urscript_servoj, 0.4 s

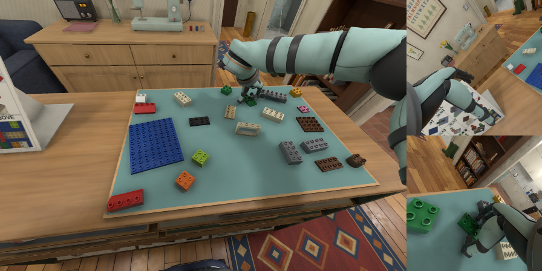R joints 125 52 -112 76 -128 105 -95, 672 -259 6, -1 0 -100, 32 -95 0, 25, tips 13 14 90, 13 65 91, 5 37 62. L joints 132 84 -55 95 146 -136 94, 504 277 332, 0 0 -100, -100 0 0, 81, tips 13 10 103, 18 -89 104, 3 -90 105. Torso joints 104. Base. Head -9 32. Camera 253 -13 343, 62 -13 -77, -14 -99 5
servoj([2.1806, 0.9038, -1.9501, 1.3346, -2.2422, 1.8402, -1.6524]) # right
rq_move(177) # right
set_thumb([0.013, 0.014, 0.090]) # right
set_index([0.013, 0.065, 0.091]) # right
set_middle([0.005, 0.037, 0.062]) # right
servoj([2.3042, 1.4685, -0.9631, 1.6648, 2.5401, -2.3701, 1.6426]) # left
rq_move(0) # left
set_thumb([0.013, 0.010, 0.103]) # left
set_index([0.018, -0.089, 0.104]) # left
set_middle([0.003, -0.090, 0.105]) # left
set_torso([0.104])
set_base([0.000, 0.000, 0.0000])
set_head([-0.1490, 0.5511])

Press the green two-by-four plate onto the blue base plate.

servoj([2.1765, 0.9018, -1.9497, 1.3343, -2.2425, 1.8375, -1.6484]) # right
rq_move(179) # right
set_thumb([0.014, 0.016, 0.090]) # right
set_index([0.014, 0.063, 0.092]) # right
set_middle([0.005, 0.037, 0.063]) # right
servoj([2.3035, 1.4671, -0.9629, 1.6630, 2.5388, -2.3699, 1.6415]) # left
set_base([0.000, 0.000, -0.0001])
